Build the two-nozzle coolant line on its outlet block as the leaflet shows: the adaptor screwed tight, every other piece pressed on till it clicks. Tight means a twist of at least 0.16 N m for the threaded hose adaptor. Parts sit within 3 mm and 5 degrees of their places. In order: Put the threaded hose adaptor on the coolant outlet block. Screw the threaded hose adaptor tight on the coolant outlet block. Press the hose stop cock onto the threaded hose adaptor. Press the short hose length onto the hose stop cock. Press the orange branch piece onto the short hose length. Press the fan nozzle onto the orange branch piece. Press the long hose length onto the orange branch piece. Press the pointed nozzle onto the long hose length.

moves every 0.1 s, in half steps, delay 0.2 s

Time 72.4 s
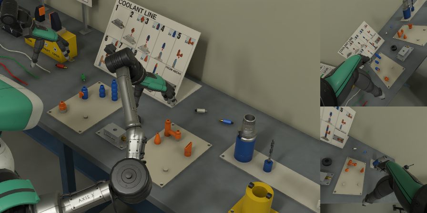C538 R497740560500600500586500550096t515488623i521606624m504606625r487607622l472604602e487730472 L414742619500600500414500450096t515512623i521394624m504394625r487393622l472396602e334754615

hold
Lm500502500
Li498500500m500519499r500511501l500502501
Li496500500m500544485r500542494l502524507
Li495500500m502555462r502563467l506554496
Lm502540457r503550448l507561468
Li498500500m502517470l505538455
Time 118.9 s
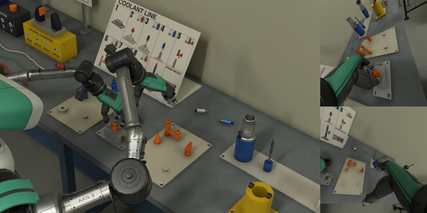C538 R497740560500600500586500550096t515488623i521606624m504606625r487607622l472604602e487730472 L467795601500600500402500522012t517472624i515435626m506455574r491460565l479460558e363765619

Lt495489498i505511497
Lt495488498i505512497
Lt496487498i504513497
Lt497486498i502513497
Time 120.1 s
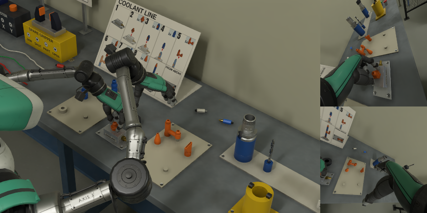C538 R497740560500600500586500550096t515488623i521606624m504606625r487607622l472604602e487730472 L467795601500600500402500522008t498469625i532438626m506455574r491460565l479460558e363765619

Lt512501499i490500499
Lt505494499i496507499
Lt501488498i500512498
Lt500488498i501512498
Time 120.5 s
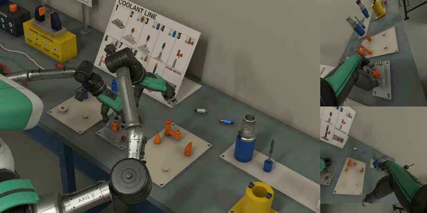C538 R497740560500600500586500550096t515488623i521606624m504606625r487607622l472604602e487730472 L467795601500600500402500522019t516477625i516431626m506455574r491460565l479460558e363766619

Lt497491498
Li503510498
Lt495490498i504511497
Lt495489498i505511497
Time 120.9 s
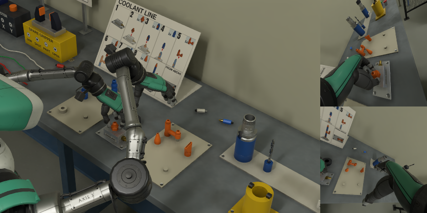C538 R497740560500600500586500550096t515488623i521606624m504606625r487607622l472604602e487730472 L467795601500600500402500522012t516472624i515435626m506455574r491460565l479460558e363766619

Lt494488498i505512497
Lt495487498i505512497
Lt497486498i504513497
Lt499487499i502513497
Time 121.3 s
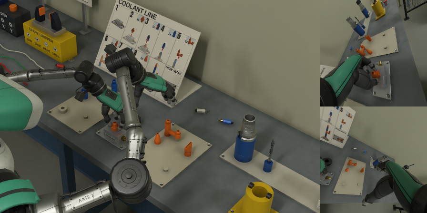C538 R497740560500600500586500550096t515488623i521606624m504606625r487607622l472604602e487730472 L467795600500600500402500522010t509470625i522437626m506455574r491460565l479460558e363766619

Lt500488499i499512497
Lt495500500i503500500
Lt494503500i504498500
Lt496505500i502496500
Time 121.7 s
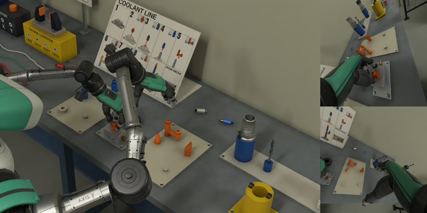C538 R497740560500600500586500550096t515488623i521606624m504606625r487607622l472604602e487730472 L467795600500600500402500522003t503466625i529441626m506455574r491460565l479460558e363765619

Lt503507500i496493500
Lt512508500i488492500
Lt517508500i484493500
Lt514504499i488498500
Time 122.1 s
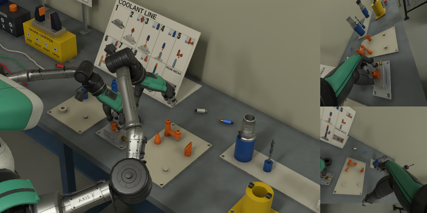C538 R497740561500600500586500550096t515488623i521606624m504606625r487607622l472604602e487730472 L467795601500600500402500522009t499470625i531437626m506455574r491460565l479460558e363766619

Lt508497499i494504499
Lt503490498i500510498
Lt501487498i501513498
Lt498490498
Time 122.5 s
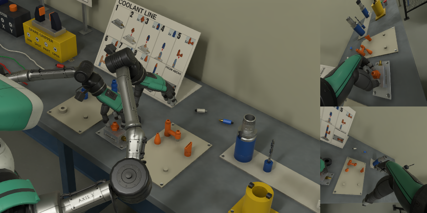C538 R497740560500600500586500550096t515488623i521606624m504606625r487607622l472604602e487730472 L467795601500600500402500522018t516476624i515432626m506455574r491460565l479460558e363766619

Lt497491498i502510498
Lt496490498i504510497
Lt495490498i505511497
Lt495488498i505511497
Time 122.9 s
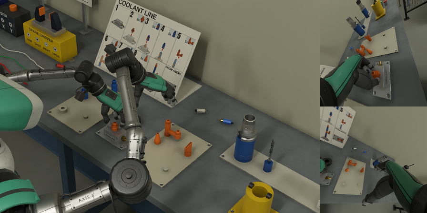C538 R497740560500600500586500550096t515488623i521606624m504606625r487607622l472604602e487730472 L467795600500600500402500522012t516472624i515435626m506455574r491460565l479460558e363766619

Lt495487498i504512497
Lt496487498i504513497
Lt498487499i503513497
Lt500487499i501513497
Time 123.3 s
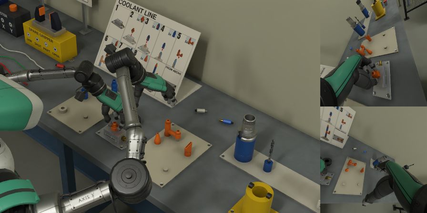C538 R497740560500600500586500550096t515488623i521606624m504606625r487607622l472604602e487730472 L467795600500600500402500522009t507470625i524437626m506455574r491460565l479460558e363766619

Lt496499500i503502500
Lt495502500i504498500
Lt495503500i503497500
Lt500506500i499495500
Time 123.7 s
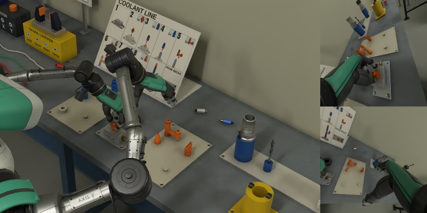C538 R497740560500600500586500550096t515488623i521606624m504606625r487607622l472604602e487730472 L467795601500600500402500522003t502466625i530441626m506455574r491460565l479460558e363765619

L500500500t508508500i491492500
Lt516509500i485492500
Lt516506500i485495500
Lt510500499i491501499
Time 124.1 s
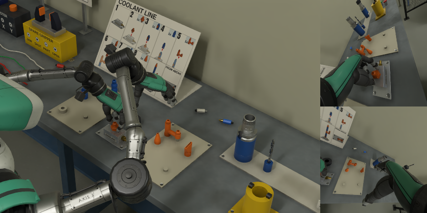C538 R497740560500600500586500550096t515488623i521606624m504606625r487607622l472604602e487730472 L467795601500600500402500522014t504473625i526434626m506455574r491460565l479460558e363766619

Lt504492499i497508499
Lt501488498i501513498
Lt498489498i502512498
hold
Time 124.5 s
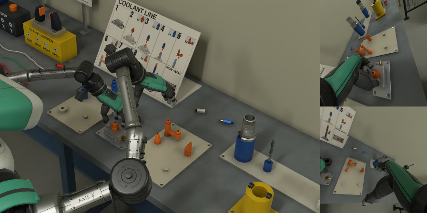C538 R497740560500600500586500550096t515488623i521606624m504606625r487607622l472604602e487730472 L467795601500600500402500522015t516474625i515433625m506455574r491460565l479460558e363766619

hold
Lt497491498
Lt497490498i503510497
Lt497490498i504510497
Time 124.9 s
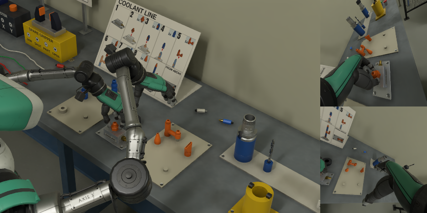C538 R497740560500600500586500550096t515488623i521606624m504606625r487607622l472604602e487730472 L467795601500600500402500522012t515472625i515436626m506455574r491460565l479460558e363766619

Lt497490498
Lt498489498i503511497
hold
Lt498501500i502500500
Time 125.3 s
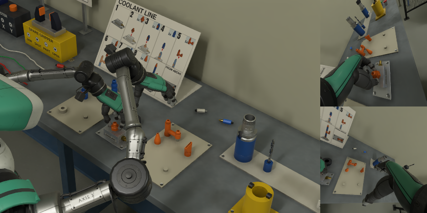C538 R497740560500600500586500550096t515488623i521606624m504606625r487607622l472604602e487730472 L467795601500600500402500522011t512471625i519436626m506455574r491460565l479460558e363766619

Lt498504500i502497500
Lt498505500i502496500
Lt499504500i500496500
Lt503503500i496497500
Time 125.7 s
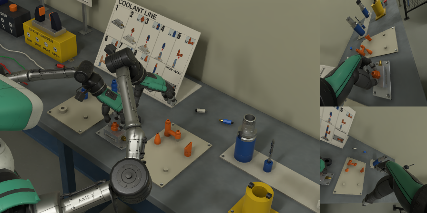C538 R497740560500600500586500550096t515488623i521606624m504606625r487607622l472604602e487730472 L467795601500600500402500522013t509472625i522435626m506455574r491460565l479460558e363766619

Lt507503500i493498500
Lt508502500i492499500
Lt506499500i496501500
Lt503494499i499506499
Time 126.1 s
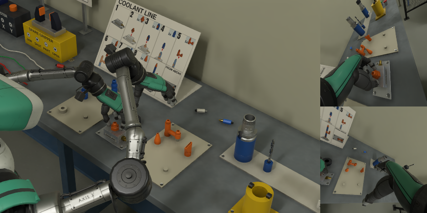C538 R497740560500600500586500550096t515488623i521606624m504606625r487607622l472604602e487730472 L467795601500600500402500522019t511477625i519431626m506455574r491460565l479460558e363766619

Lt501488498i501512498
Lt500487498i501513498
Lt498490498i502512498
hold
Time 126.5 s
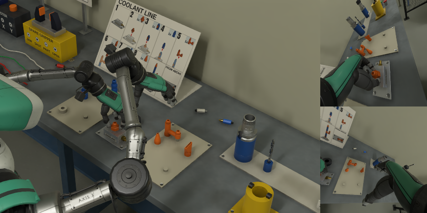C538 R497740560500600500586500550096t515488623i521606624m504606625r487607622l472604602e487730472 L467795601500600500402500522014t517473624i515434625m506455574r491460565l479460558e363766619

hold
Lt498490498
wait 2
Lt498490498i502511497
hold
Lt498490498
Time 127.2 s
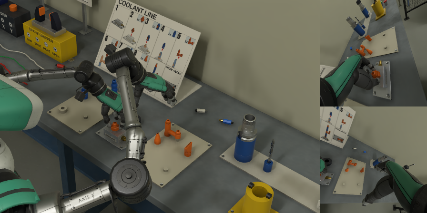C538 R497740560500600500586500550096t515488623i521606624m504606625r487607622l472604602e487730472 L467795601500600500402500522013t515472625i516435626m506455574r491460565l479460558e363766619

Lt499502500i500499500
Lt499505500i501496500
hold
L500498500t501504500i500497500
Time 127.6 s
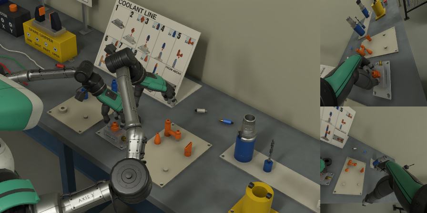C538 R497740560500600500586500550096t515488623i521606624m504606625r487607622l472604602e487730472 L467795601500600500402500522014t514473625i516433626m506455574r491460565l479460558e363766619

Lt502502500i498499500
Lt503501500i497499500
Lt502499500i498501500
Lt502496499i500504499
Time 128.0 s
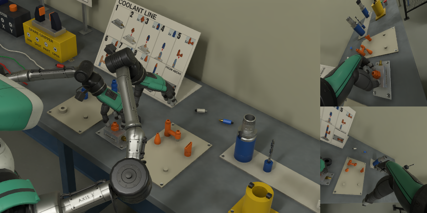C538 R497740560500600500586500550096t515488623i521606624m504606625r487607622l472604602e487730472 L467795601500600500402500522021t516478625i515430626m506455574r491460565l479460558e363766619

Lt500490498i501510498
Lt500487498i502513498
Lt498489499i502512498
hold
Lt498490498
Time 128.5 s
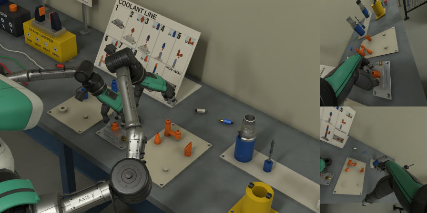C538 R497740560500600500586500550096t515488623i521606624m504606625r487607622l472604602e487730472 L467795601500600500402500522014t516473624i515434626m506455574r491460565l479460558e363766619

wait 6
Lt500491498i501510497
Lt500497499i500504499
Lt500503500i500498500
Lt500505500i500496500
hold
hold
hold
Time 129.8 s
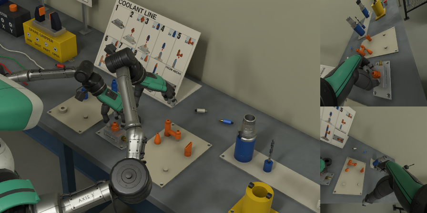C538 R497740560500600500586500550096t515488623i521606624m504606625r487607622l472604602e487730472 L467795601500600500402500522019t516477625i515431626m506455574r491460565l479460558e363766619

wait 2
Li500499499m500501500l500501501
Lt500499499m500502500r499500501
Lt500495500i500504500l500501501
Lt499494500
hold
Li500503500
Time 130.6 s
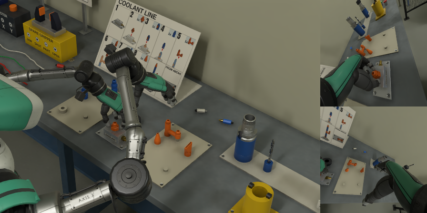C538 R497740560500600500586500550096t515488623i521606624m504606625r487607622l472604602e487730472 L467795601500600500402500522016t516475625i515432626m507457574r490460566l479461559e363766619

Lt500495499i500505499r500500499
Lt501491497i501510497m500500497r500500497l500500498
hold
Lt501490498i501510498m500500497r500500497l501500497
Lt501490498m500500497r500500497
Lm500500497l501499498
Lm500500497r500500497l500500498
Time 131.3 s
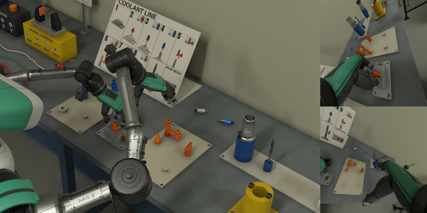C538 R497740560500600500586500550096t515488623i521606624m504606625r487607622l472604602e487730472 L467795601500600500402500522012t515472624i515434626m507457571r490460563l479461557e363766619

hold
Lm500500497r500499497l500500498
hold
Lm500500497r500499498l500499498
hold
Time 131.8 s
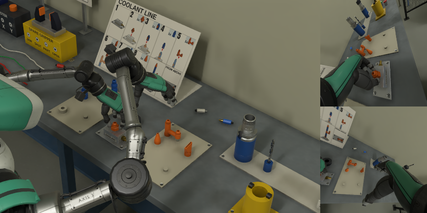C538 R497740560500600500586500550096t515488623i521606624m504606625r487607622l472604602e487730472 L467795601500600500402500522012t515472624i515434626m507456567r490460559l479460554e363766619

hold
Li501510497m500499499r500499499l500499499
hold
hold
Lt500495499i501505499m500501501r500501501l500501501
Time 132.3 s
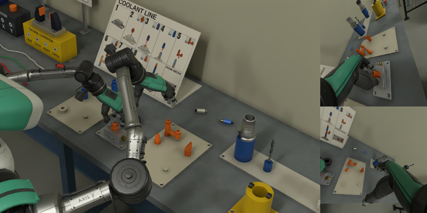C538 R497740560500600500586500550096t515488623i521606624m504606625r487607622l472604602e487730472 L467795601500600500402500522012t515472624i515435626m507456563r490459557l478459552e363766619

Lt500504500i500496500m500501503r500501502l500501502
Lt500505500i500495500r500501503l500501503
Lm500500503r500500503l501500502
Ll501500502
Lm500500502r500500502
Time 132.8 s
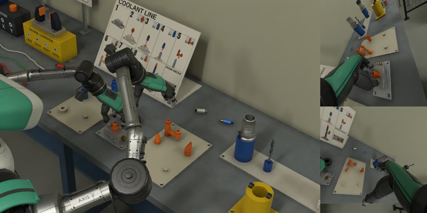C538 R497740560500600500586500550096t515488623i521606624m504606625r487607622l472604602e487730472 L467795601500600500402500522018t515476624i515431626m507457566r490460559l478460554e363766619

Lt500499500i500501500m500500502
Lt500495500i500505500l500500501
Lt501490499i501510499r500500501
Lt501487498i502513498m500500501
Lt498489498i502512498r500500501
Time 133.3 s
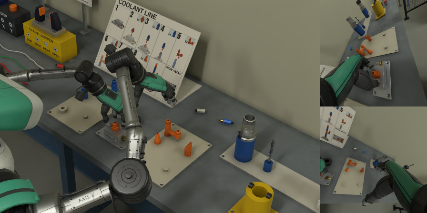C538 R497740560500600500586500550096t515488623i521606624m504606625r487607622l472604602e487730472 L467795601500600500402500522015t515474624i515432626m507457569r490460562l478460556e363766619

Ll500500501
Lt497489498i503511497m500500501
Lt496489498i504512497r500500501
Lt495488498i505512497
Lt496487498i505513497
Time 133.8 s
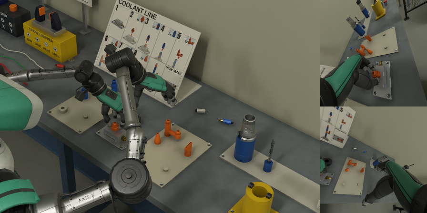C538 R497740560500600500586500550096t515488623i521606624m504606625r487607622l472604602e487730472 L467795601500600500402500522011t513472625i517435626m507457570r490460563l478460557e363766619

Lt497486498i504514497
Lt498486498i502514497
Lt500486498i500514496
Lt496498499i503503499
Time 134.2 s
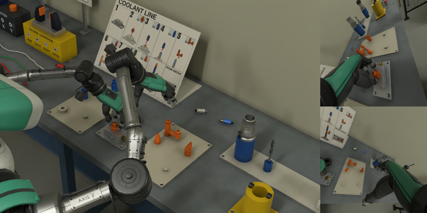C538 R497740560500600500586500550096t515488623i521606624m504606625r487607622l472604602e487730472 L467795601500600500402500522007t506469625i525437626m507457570r490460564l478460557e363766619

Lt495501500i504500500
Lt495503500i503498500
Lt500505500i499495500
Lt507507500i492492500
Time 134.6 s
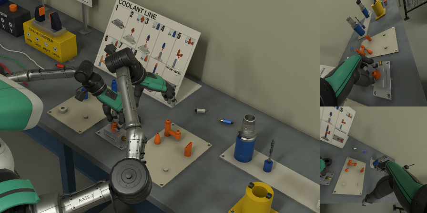C538 R497740560500600500586500550096t515488623i521606624m504606625r487607622l472604602e487730472 L467795601500600500402500522003t500466624i531440626m507457570r490460564l478460557e363766619

Lt514508500i487492500
Lt515507500i486495500
Lt510501499i491501499
Lt504494499i496507499
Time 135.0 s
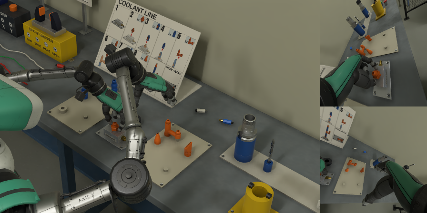C538 R497740560500600500586500550096t515488623i521606624m504606625r487607622l472604602e487730472 L467795601500600500402500522016t508474625i522431626m507457570r490460564l478460557e363766619

Lt502488498i500512498
Lt499488498i502512498
Lt498490498
Lt497490498
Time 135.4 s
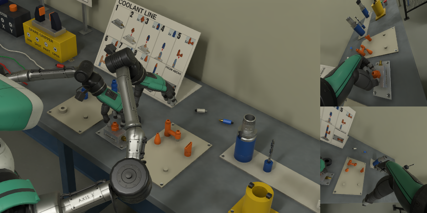C538 R497740560500600500586500550096t515488623i521606624m504606625r487607622l472604602e487730472 L467795601500600500402500522011t515472624i515435626m507457570r490460564l478460557e363766619

L499500498t497489498i503510497
Lt496488498i504511497
Lt496488498i505512497
Lt497487498i505513497
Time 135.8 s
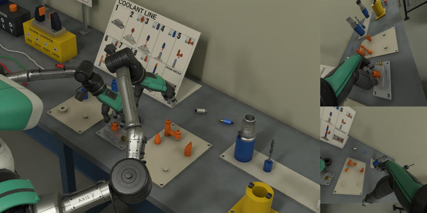C538 R497740560500600500586500550096t515488623i521606624m504606625r487607622l472604602e487730472 L467795601500600500402500522010t512471624i517435626m507457570r490460564l478460557e363766619

Lt498487498i503513497
Lt500487499i501513497
Lt496498500i503503500
Lt495500500i503500500
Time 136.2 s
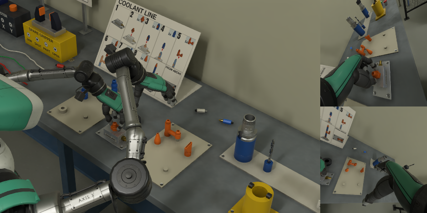C538 R497740560500600500586500550096t515488623i521606624m504606625r487607622l472604602e487730472 L467795601500600500402500522005t504467624i526438626m507457570r490460564l478460557e363765619

Lt495502500i504498500
Lt498504500i502497500
Lt504507500i496494500
Lt512508500i489492500
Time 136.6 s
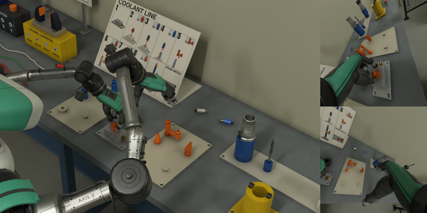C538 R497740560500600500586500550096t515488623i521606624m504606625r487607622l472604602e487730472 L467795601500600500402500522004t498467625i531439626m507457570r490460564l478460557e363766619

Lt515508500i485493500
Lt512503499i488498499
Lt506496499i494505499
Lt503490498i499511498
